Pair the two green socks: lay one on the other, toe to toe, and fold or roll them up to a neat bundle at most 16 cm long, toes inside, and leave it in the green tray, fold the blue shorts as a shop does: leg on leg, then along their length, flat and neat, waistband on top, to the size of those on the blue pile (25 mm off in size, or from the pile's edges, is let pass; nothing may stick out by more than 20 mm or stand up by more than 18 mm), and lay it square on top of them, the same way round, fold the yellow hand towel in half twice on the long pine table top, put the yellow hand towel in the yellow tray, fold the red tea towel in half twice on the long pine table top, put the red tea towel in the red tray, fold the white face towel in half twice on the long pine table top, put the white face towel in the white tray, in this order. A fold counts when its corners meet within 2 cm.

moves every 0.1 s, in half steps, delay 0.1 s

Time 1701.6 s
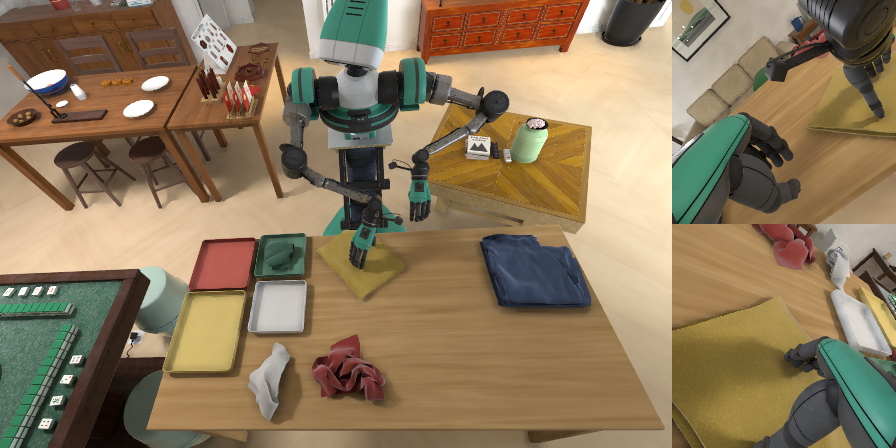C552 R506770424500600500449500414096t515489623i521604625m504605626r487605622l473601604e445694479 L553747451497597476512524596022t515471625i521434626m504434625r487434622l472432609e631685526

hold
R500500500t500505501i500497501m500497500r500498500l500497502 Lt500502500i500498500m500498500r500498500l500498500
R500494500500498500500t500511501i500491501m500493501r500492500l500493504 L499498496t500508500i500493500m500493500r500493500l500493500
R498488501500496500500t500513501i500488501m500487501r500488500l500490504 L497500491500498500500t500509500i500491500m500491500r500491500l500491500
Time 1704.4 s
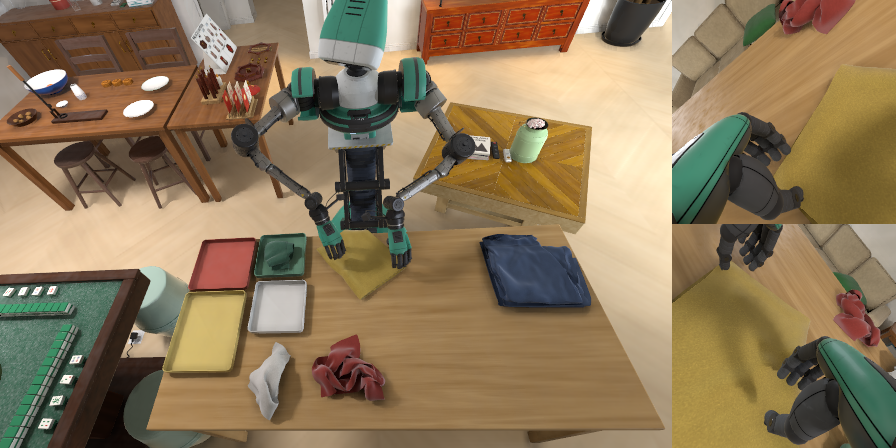C552 R476764430500600499552499415040t515519624i521574625m504574625r487575622l472577609e402676494 L530765414500600499489501599040t515480625i521425626m504426625r487425622l472423609e595704491

L499502496500498500500
hold
L500500500
hold
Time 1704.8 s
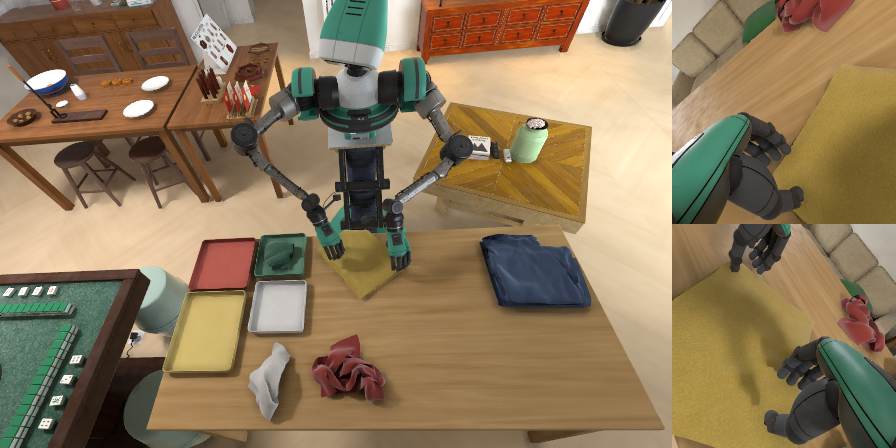C552 R475765430500600499556499417040t515519624i521574625m504574625r487575622l472577609e402676494 L530766413500600500487500599040t515480625i521425626m504426625r487425622l472423609e594704490

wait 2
R500502500 L501502502
R500506500 L501504502
R502508499 L500508500
R502510499 L500510500
R501514497 L500512500
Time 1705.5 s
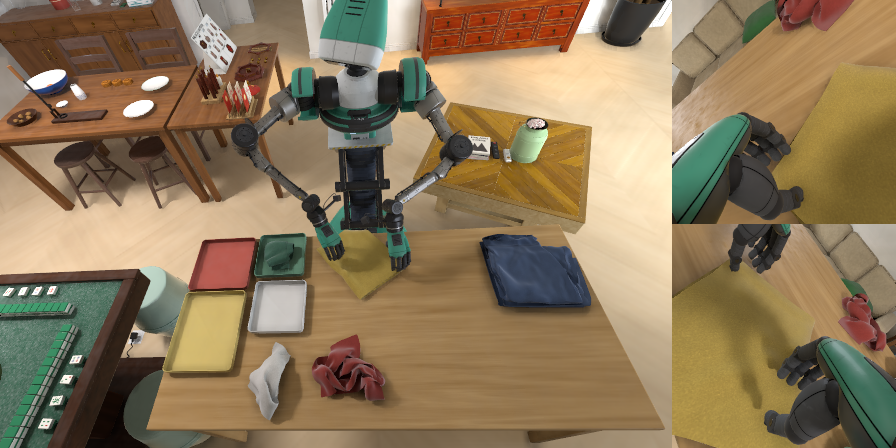C552 R475766430500600499556499417040t515519624i521574625m504574625r487575622l472577609e402676494 L530767413500600500487500599040t515480625i521425626m504426625r487425622l472423609e593704490

R501514497 L500514500
R502514499 L501514502
R499514498 L501512502e499498498
R499512498 L500510500
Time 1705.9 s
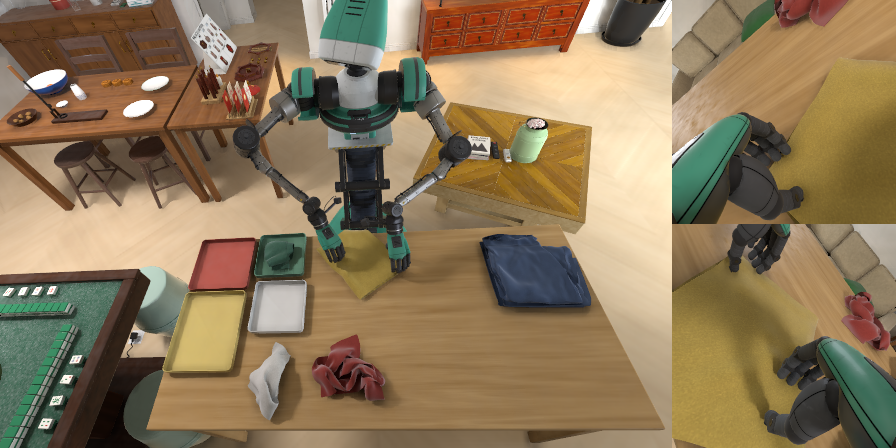C552 R476769429500600499556499417040t515519624i521574625m504574625r487575622l472577609e403678493 L530770413500600500487500599040t515480625i521425626m504426625r487425622l472423609e593706491

L500508500
R500506500m500501500
hold
hold
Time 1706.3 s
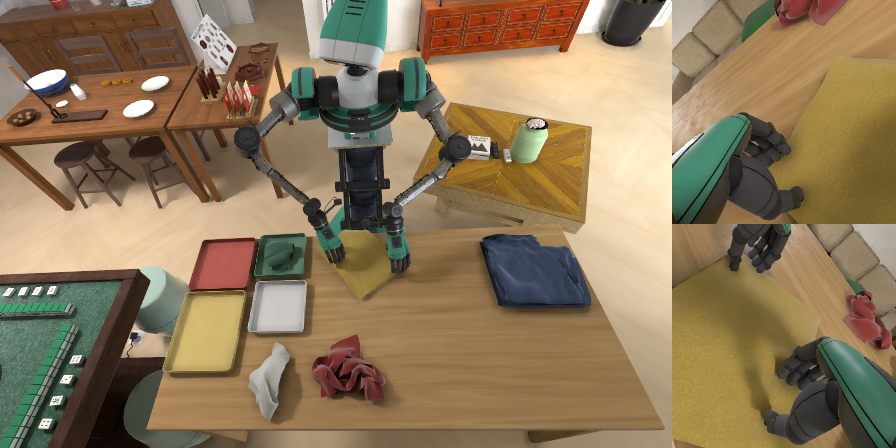C552 R476770429500600499556499417040t515519624i521574625m504574625r487575622l472577609e404679493 L530771413500600499487501599040t515481624i521425626m504426625r487425622l472423609e592705490

R500506500 L500508500500502500500
R501506502502504499500 L500508496500504500500i500501500
R505506507502508499500 L500508489500508500500
R508506510500512500500 L499506485502514499500
R509506514501516502500i501501501m500501501e501512502 L499506481502518499500m500498501
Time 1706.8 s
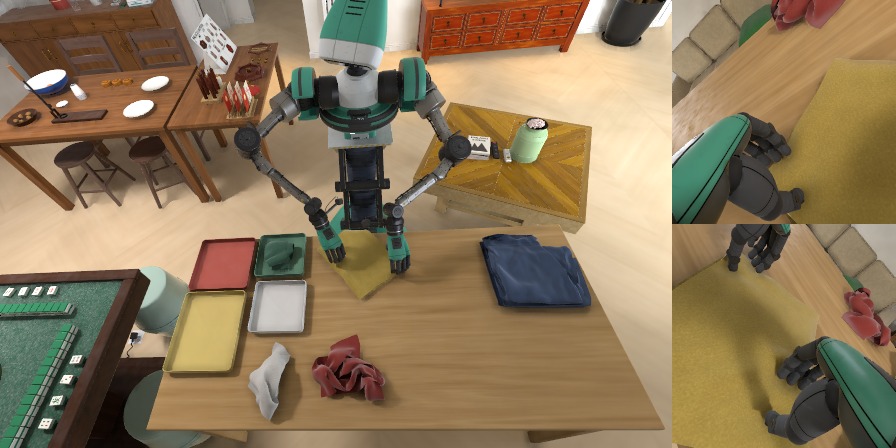C552 R476771430500600499553499415040t514519624i521574625m504574625r487575622l472577609e403680493 L530771412500600499492501600041t515482625i521427625m504427625r487425622l472423609e593705490

R510506515503520501500 L498508477500520500500i501498500
R514506516502522499500 L497508475500522500500
R515506518500522500500 L497506475500522500500t501497499m500497501
R516506520500522500500 L495506476500522500500i500497500
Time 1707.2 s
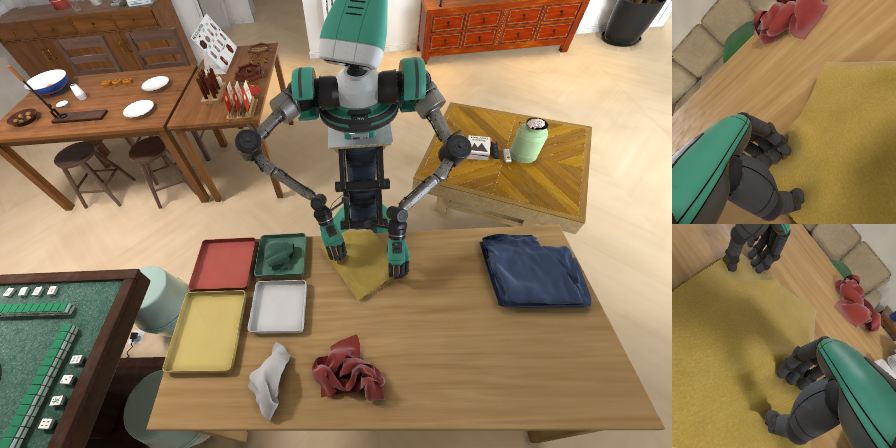C552 R479770432500600499539499408041t514520624i521575626m504575626r487575622l472577609e404683494 L529771407500600499507501600041t515482625i521427625m504427625r487425622l472423609e592703489

R517506517502524499500t502499501i500499500 L495506474500522500500
R520506518502524499500m500499500 L493506475500524500500
R520506518500524500500i500499499 L493506475500524500500t500498500
R520506518500524500500t502499500m500499499 L492506478501524502500
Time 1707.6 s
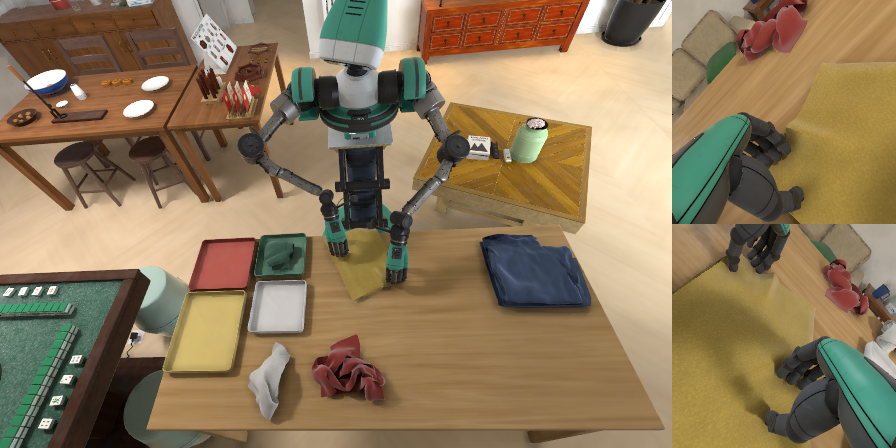C552 R482770436500600499523499403040t514520625i521575626m504575626r487575622l472577609e405687494 L527771402500600500523500597040t515481624i521426625m504426625r487425622l472423609e590702487

R521506516503524501500i500499499 L490506478501524502500i500498501m500497501
R523506515503522501500e526512484 L488506479500524500500
R523506515502522499500t503499500m500499500e526510484 L489508481500522500500
R519504512500520500500 L490508485500520500500
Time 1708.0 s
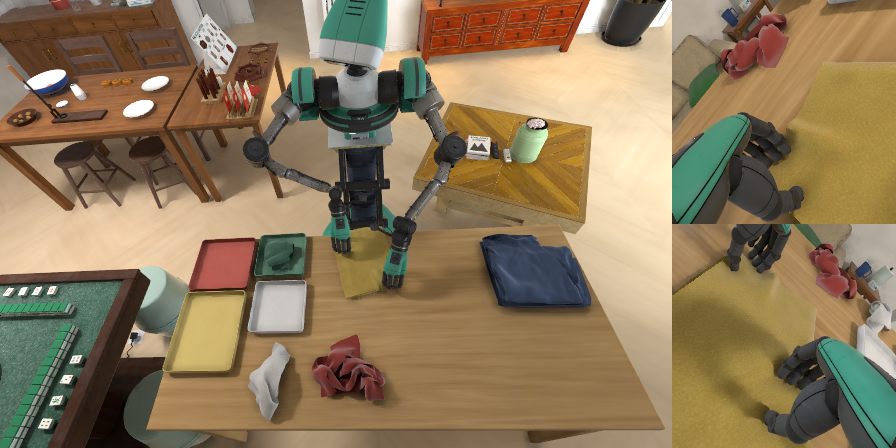C552 R486770439500600499507499400040t514520624i521574625m504575625r487575622l472577609e409690492 L525771398500600499540500592040t515480624i521425625m504426625r487425622l472423609e586701485

R517504511500516500500 L491508486500516500500
R511506507502512499500 L494508489500512500500t500499500m500497500
R508506504t501498500 L496508495t500499501
L497508499500504500500
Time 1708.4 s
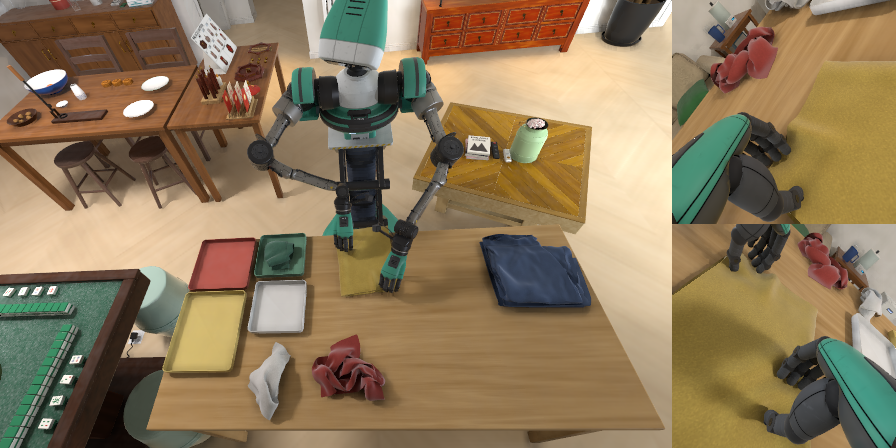C552 R489770440500600499496499400039t516519624i521574625m504574625r487575622l472577609e413692490 L523771396500600499549501587040t515481624i521426626m504426625r487425622l472423609e583700483

R501506504500502500500i500500501m500500501
L500508500t500498500m500498501
Ri500501501
R501504502
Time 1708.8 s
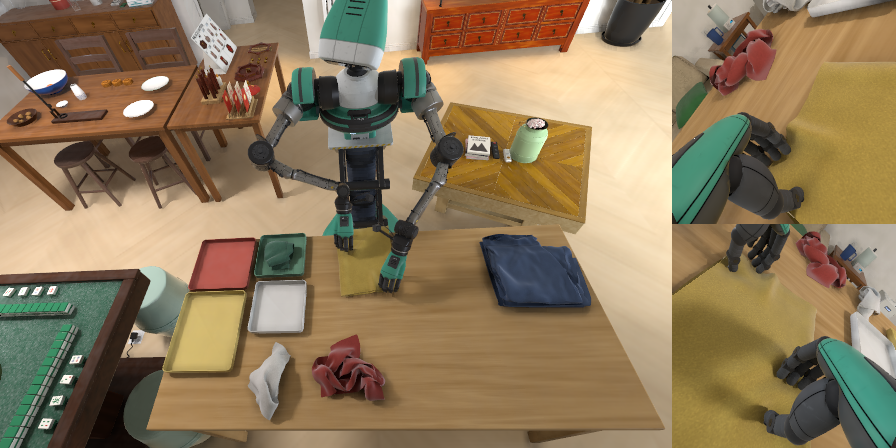C552 R489770441500600499495499400040t516519624i521574626m504574626r487575622l472577609e413692490 L523771396500600499550501587041t515481625i521425626m504425625r487425622l472423609e583700483

R501502502 L500504500i500499500
R501498502t500499501 L500500500m500499501
R500490500501498502500 L500494500500498500500e506490498
R500482500500496500500 L500484500498496501500i501500500
R500474500497496499500 L501474502499494503500
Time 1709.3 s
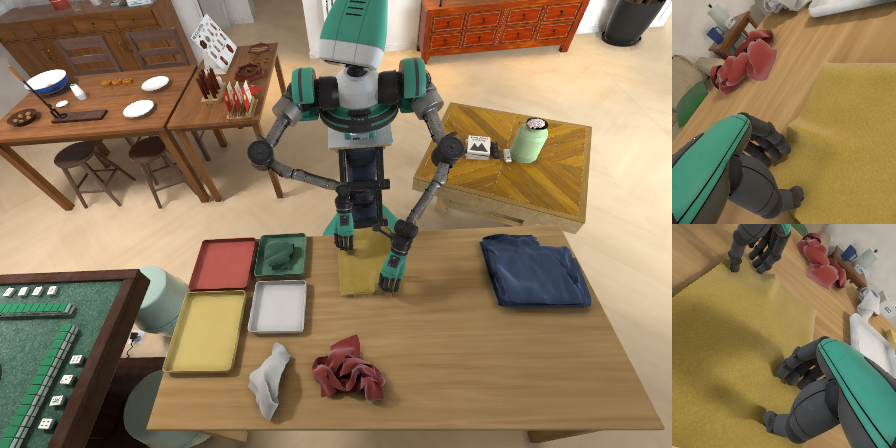C552 R489769441499600499496499400041t516518625i521575626m504574626r487575622l472577609e413692489 L523770396500600499549501587041t515480625i521425626m504424626r487425622l472423609e583699483

R499470503496496500500t499501499i500500499 L501470504497494503500t500501500i500501500m500501500
R499470503494496500500 L503468507494494502500m500502499
R499474503494496500500 L502472516494492502500
R496478506492494501500 L503472531493488503500
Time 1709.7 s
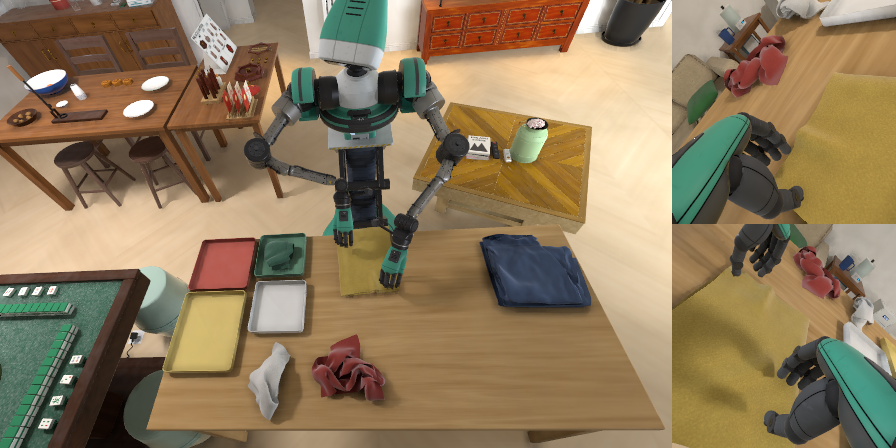C552 R489763441500600496499496400040t515519624i521574625m504574626r487575622l472577609e411690490 L523763397498600496545505589040t515480625i521425626m504425626r487425622l472423609e587697484

R493478509487494500500 L503472548489486504500
R490480514485494499500 L504472563487486505500
R487482518485492499500 L505476575487486505500
R488484519483492500500e477492517 L503480582485486506500
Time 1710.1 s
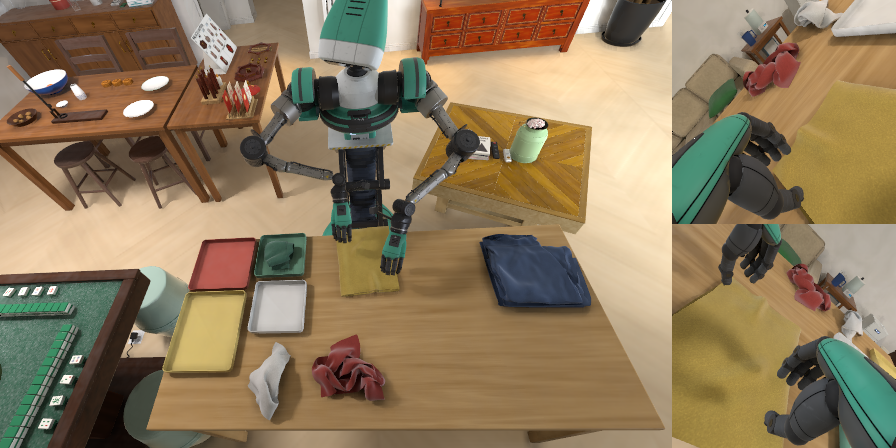C552 R488758443500599486503486401040t515519624i521575625m504574626r487575622l472577609e407688493 L524757407496599487535514592040t515480625i521425626m504426625r487425622l472423609e598698489

R488488519482494498500 L502484585483486506500
R488490519482494498500 L503490582483488506500
R489498521482494498500 L504496580485490506500e534516545
R491500522480494499500 L503500578482492504500e531514542
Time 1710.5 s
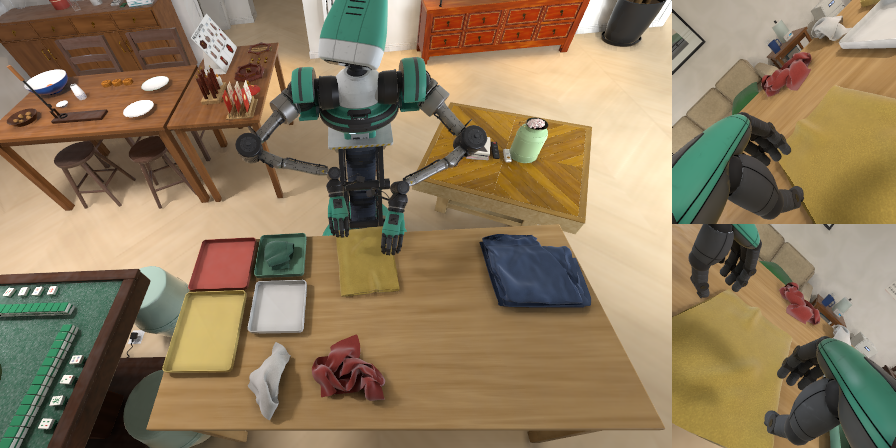C552 R485756446502596473508473404040t515519624i521575625m504574626r487575622l472577609e402688497 L525754424493596474525527593040t515480625i521425626m504426625r487425622l472423609e608702500

R491502522480494499500 L502506578482494504500
R492502524480494497500 L502510580482494504500
R492504529480496497500 L502510580480494503500
R492506531480496497500 L502514578478496504500
